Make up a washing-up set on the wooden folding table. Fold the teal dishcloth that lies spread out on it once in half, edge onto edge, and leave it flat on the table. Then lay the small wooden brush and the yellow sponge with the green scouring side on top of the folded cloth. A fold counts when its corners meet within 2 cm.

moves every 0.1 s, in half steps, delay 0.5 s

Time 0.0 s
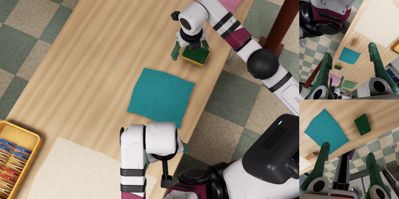C570 R518783392500600500594500533100e567740360 L497741294500600500406500467100e485713242

hold
R500496500 L500496500
R500486500e500486500 L500486500e500486500
R500470500e500468500 L500470500e498470501
R500458500e500458500 L502458499e500458500
R502450499e500456500 L502450499e504454500
R502444499e502454499 L502446499e510452502
R500452500e502456499 L500452500e504454500
R499456503e500456500 L500456500e500456500
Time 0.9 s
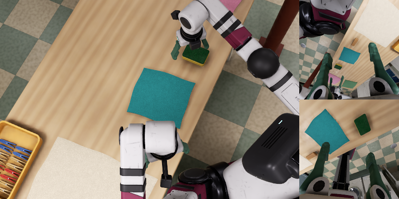C570 R518780392500600500594500533100e567737360 L497737294500600500406500467100e485710242

R498458501e500456500 L500458500e500458500
R498454501e500454500 L500454500e502456499
R500454500e500456500 L500454500e503456501
R500456500e500456500 L502456499e500456500
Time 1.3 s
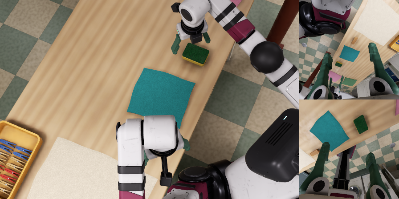C570 R518768392499600501594500533100e568727360 L497726294500600500406500467100e486699242

R500460500e500458500 L502462499e497460499
R500470500e497462499 L500472500e490464498
R499484503e498476501 L498484501e493478499
hold
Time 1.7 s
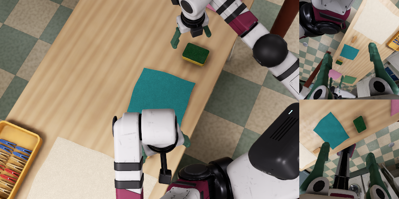C570 R518758392499600501594500533100e568717360 L497716294500600500406500467100e486689242

R500500500
hold
hold
hold
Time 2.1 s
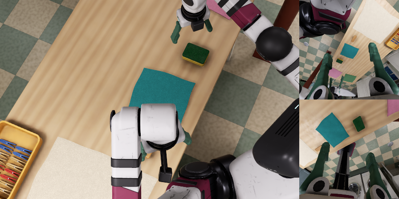C570 R518752392500600500594500533100e567709360 L497709294500600500406500467100e485682242

L499500503
L493502508504496498500
L485504514505492497500
L476508523509490496500
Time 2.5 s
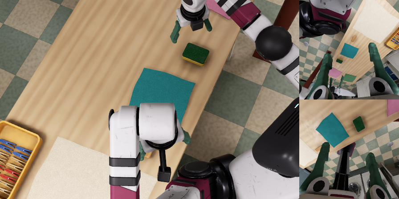C570 R518752392500600500594500533100e567709360 L497709294500600500406500467100e485682242

L469512533510486493500
L462516541513480491500
L457520548515476490500
L454524556518474487500
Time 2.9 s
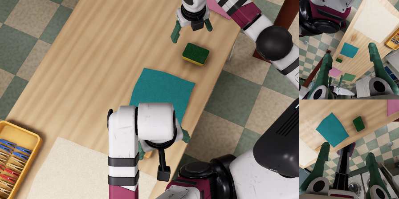C570 R518752392500600500594500533100e567709360 L496710295501600502407502464100e483683243

L449530563518470482500
L446538571518464478500
L444546577519460475500
L442554582518456473500
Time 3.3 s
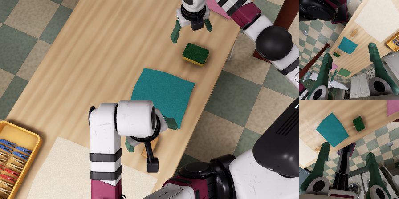C570 R518752392500600500594500533100e567709360 L488713304507599512413512452100e473688246

L444562586516452470500
L447570587514450464500e452596539
L450578589512448461500e460604540
L455588589509446460500e470608539
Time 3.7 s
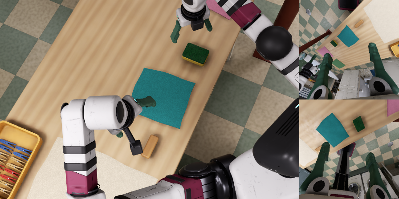C570 R518752392500600500594500533100e567709360 L476722320518594529432533434100e460701253

Re500500500 L462596586506446457500
L468602580505446455500
L477608576502446454500
L487614569498448454500
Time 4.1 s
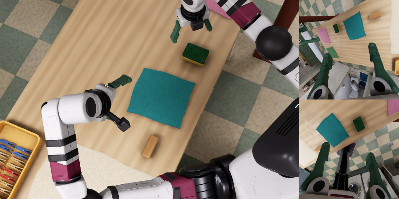C570 R518752392500600500594500533100e567709360 L464737338529584546473554420100e449722262

L497614562496450455500
L505614555494452456500
L514610547492454457500
L522604540491458460500
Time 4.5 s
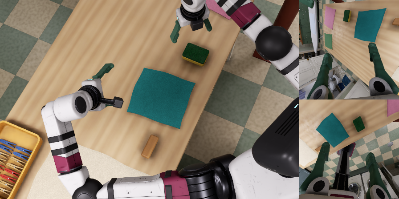C570 R518752392500600500594500533100e567709360 L457760357535571561525555421100e447747270

L526598534491464464500
L529588528492468466500
L533578522492472470500
L531566518492476475500
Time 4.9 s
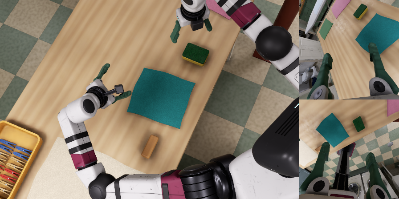C570 R518752392500600500594500533100e567709359 L458785369535563570568535435100e454769276

L529554514492480479500
L525542510495484485500
L519530506496488488500
L511518504498494492500
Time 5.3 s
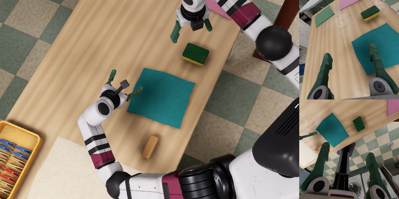C570 R518752392500600500594500533100e567709359 L464805376533558574588510453100e464784279

L505508502
hold
hold
L498524501500500500479
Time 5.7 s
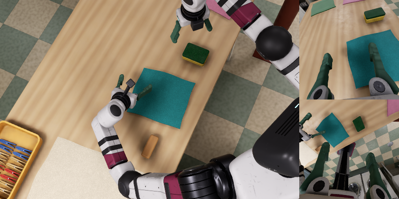C570 R518752392500600500594500533100e567709359 L470815379531557576593496465100e471790280

L497548504500498500460
L497558504500498500460
L497558504498500501460
L498544501498500501460
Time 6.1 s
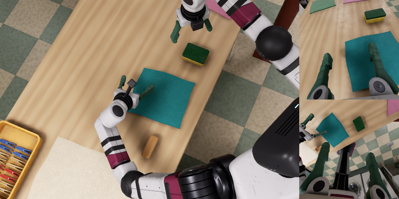C570 R518752392500600500594500533100e567709359 L470816379531557576594495465100e471791280

L500530500
L500524500
L500520500
L500512500
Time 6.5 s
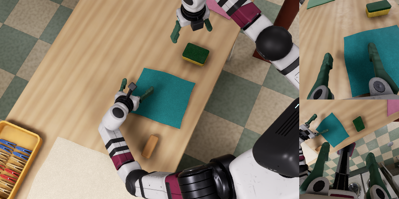C570 R518752392500600500594500533100e567709359 L470828380531557576594495466089e476794283

hold
R499502503 L504512498
hold
hold
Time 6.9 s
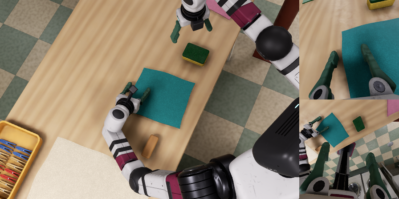C570 R518752392500600500594500533100e567709359 L469833380530557576594495466058e478795284

hold
L502510499
L504508498497500499490
L505508497
L509508496499500498483
L513508496
L513508496497500499490
L512506496497502499490
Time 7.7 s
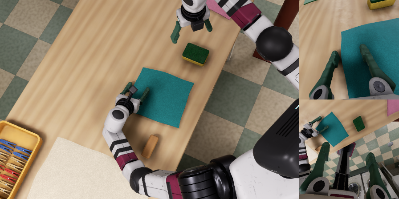C570 R518752392500600500594500533100e567709359 L469833380530557577594496466058e478795284

L509506496498500501490
L509506496498500501490
L509506496498500501490
L511506495500500500490
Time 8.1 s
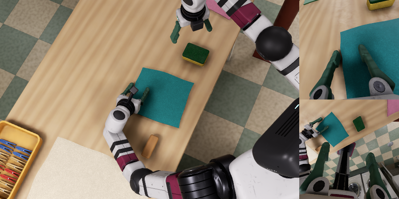C570 R518752392500600500594500533100e567709359 L471833379531556577594495466042e478796283

L509506496500500500490
L507506496498500501490
L507506496498502501490
L505506497498502501490
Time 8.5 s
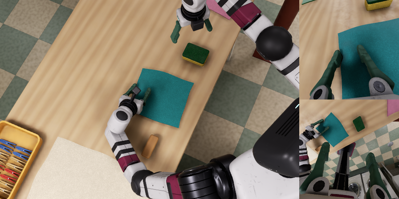C570 R518752392500600500594500533100e567709360 L473833379531557576594495466040e479797282

R501500502 L501506497498500501490
L499506498500500500490
L499506498500500500490
L497504499498500501493
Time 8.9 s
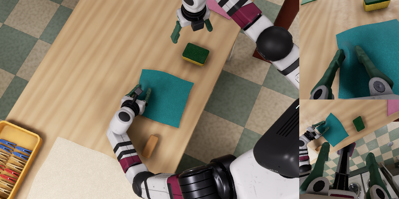C570 R518752392500600500594500533100e567709360 L475833378531557576594495466026e480797281

hold
L498504501498500501497
hold
hold
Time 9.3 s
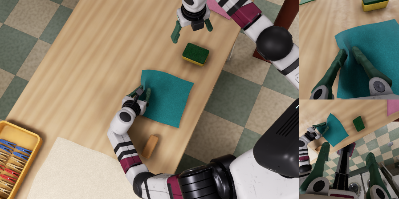C570 R518752392500600500594500533100e567709360 L475833378531557576594494466011e480798281

L500500500501500502500
L502482499503500505500
R498500501 L505464497503500510508
L515460495504500513500
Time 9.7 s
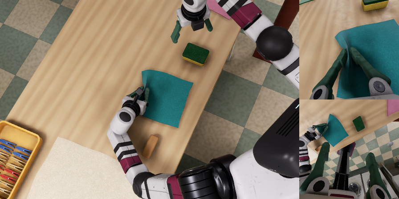C570 R518752392500600500594500533100e567709360 L475833378531557576594494466004e480797281

L526468489506500517500
L532476489507500519500
L534486488507502519500
L537492489507502519500
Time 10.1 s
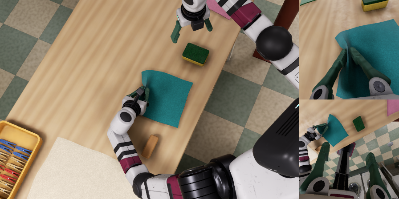C570 R518752393500600500594500533100e567709360 L476830378529557577594497466004e479797279

L537496489507500519500
L538498486507500519500
L538500486507502519500
L532500489506502517500
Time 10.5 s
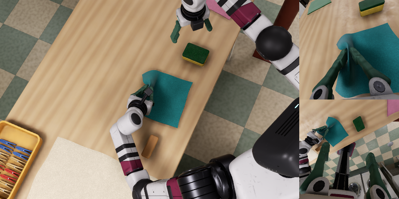C570 R518752392500600500594500533100e567709360 L481824375521557579593512466004e481799273

L527500491504500513500
L515500495
hold
L500500500500502500500
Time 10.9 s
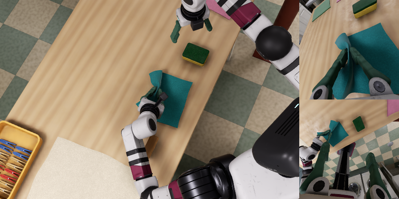C570 R518752392500600500594500533100e567709360 L489823372513555582591527468004e489803267

hold
hold
hold
hold
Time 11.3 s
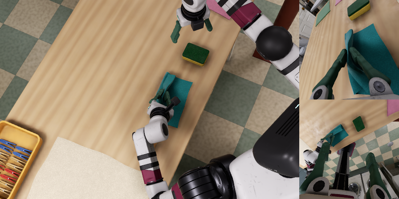C570 R518752392500600500594500533100e567709360 L494823371509554584588536468004e494804265

hold
hold
hold
hold
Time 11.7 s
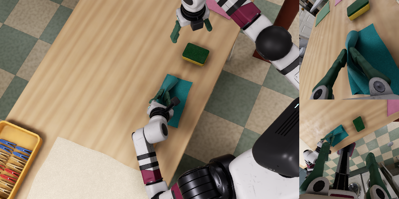C570 R518752392500600500594500533100e567709360 L494823371509554584588536468004e494804265

hold
hold
hold
hold
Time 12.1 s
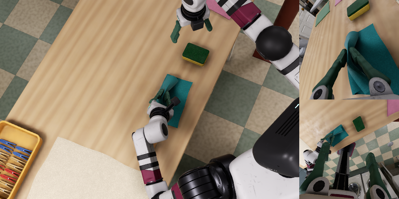C570 R518752392500600500594500533100e567709360 L494823371509554584588536468004e494804265

hold
L502500499501500502500
L512502496504500507500
L523506493504500512500
R502500499 L528510489504500513500
L530512488504500513500
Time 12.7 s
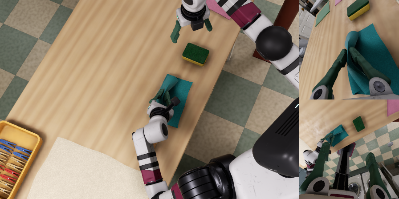C570 R518752392500600500594500533100e567709360 L494823371509554584588536468004e494804265

L530514489503500510500
L527512491502500504511
L515508495
hold
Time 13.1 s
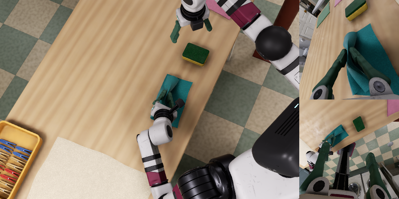C570 R518752392500600500594500533100e567709360 L498825369505552585585543469004e501806263

hold
hold
hold
L502498499500500500516
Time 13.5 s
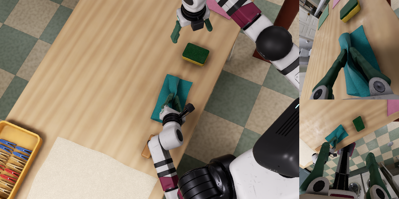C570 R518752392500600500594500533100e567709360 L503827367502550586583547470004e510808261

L510494497
L517488494500500500528
L522484491
L526486489500500500524
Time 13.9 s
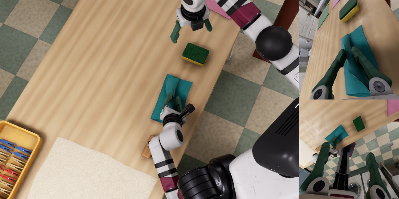C570 R518752392500600500594500533100e567709360 L503827368503550586583547470015e510808261

L530484489
L529482490
L517488494
hold
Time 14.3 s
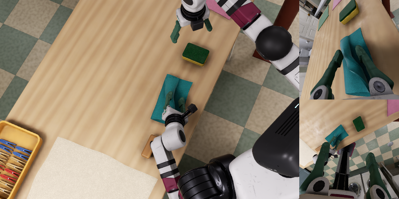C570 R518752392500600500594500533100e567709360 L506825366502550586583547470045e513808260

hold
hold
L483488488
L465476475500498500500
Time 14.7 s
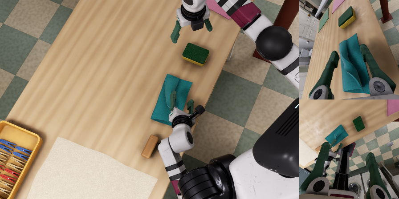C570 R518752392500600500594500533100e567709360 L512822364502550586583547470060e521808259

L453472468500496500500
L443476466500496500500
L438488468
L438504475
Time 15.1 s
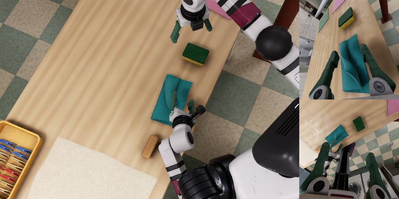C570 R518752393500600500594500533100e567709360 L510821363502550586583547470060e518808258

L453520485
L470530497
L485534505
L495534512
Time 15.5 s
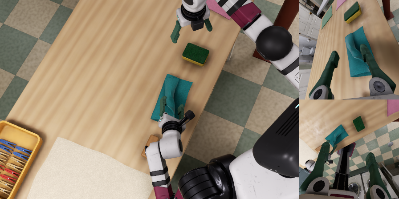C570 R518752392500600500594500533100e567709360 L498816356501551586584547471060e497802250

L508522521
L518508527
L521502530
L523500529
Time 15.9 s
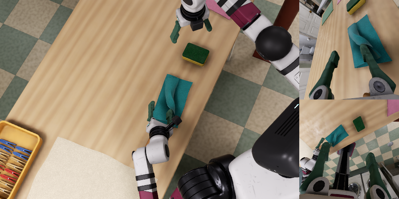C570 R518752392500600500594500533100e567709359 L490822355501551586584547472060e492799247

L523498529
L523498529
L523498529
L523498529
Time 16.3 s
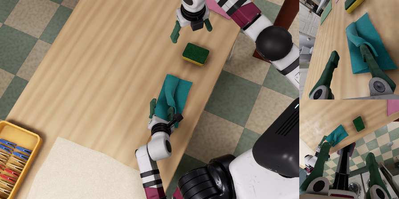C570 R518752392500600500594500533100e567708359 L493825360501550586584547472060e498803253

L522498527
L521498530
L521500530
L523500529
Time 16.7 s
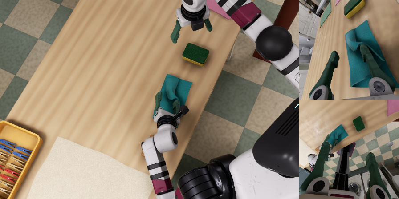C570 R518752392500600500594500533100e567708359 L498825367500550586584547472060e504807260

L523502529
L523502529
L524500526
L525500523
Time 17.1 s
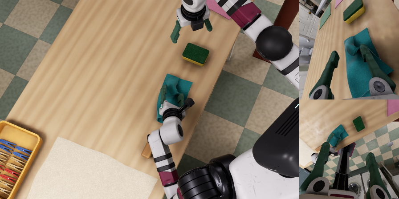C570 R518752392500600500594500533100e567708359 L503825373500550586584547472060e510809267

L522484514
L519468502
L514462493
L511464490
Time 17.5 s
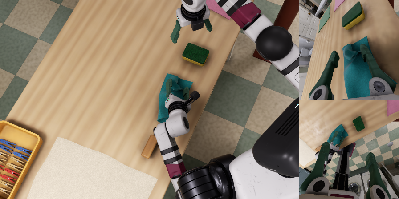C570 R518752392500600500594500533100e567708359 L509825380500550586584547472060e516809273

L505476493
hold
hold
hold
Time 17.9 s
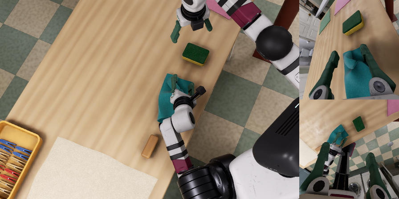C570 R518752392500600500594500533100e567708359 L513819381500550586584547472060e520809275

L493502481
L485504461
L479506448
L476508443
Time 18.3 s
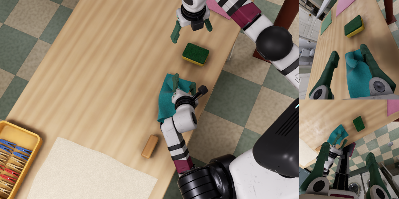C570 R518752392500600500594500533100e567708359 L513816380500550586584547472060e520809276

L475510441
L475510445
L481514456
L488520470
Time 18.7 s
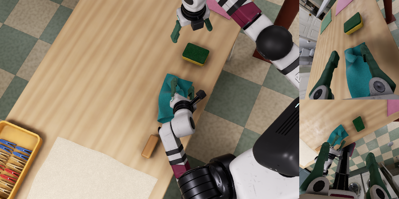C570 R518752392500600500594500533100e567708359 L510817373501550586584547472060e517809268

L492524484
L494524492
L497526495
L498524496
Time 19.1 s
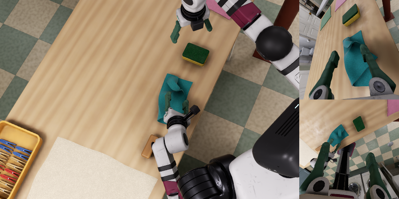C570 R518752392500600500594500533100e567708359 L505820361501550586584547472060e511807255

L499514498
hold
hold
hold
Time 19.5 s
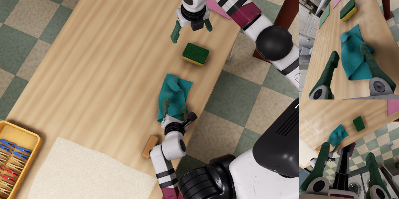C570 R518752392500600500594500533100e567708359 L504825358501550586584547472060e512806251

L495502494
L490502485
L488502481
L490500480
L490500480
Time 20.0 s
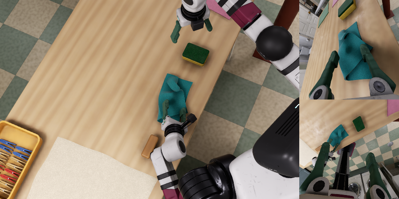C570 R518752392500600500594500533100e567708359 L504827358501550586584547472060e513806251

L489500483
L493500490
hold
hold
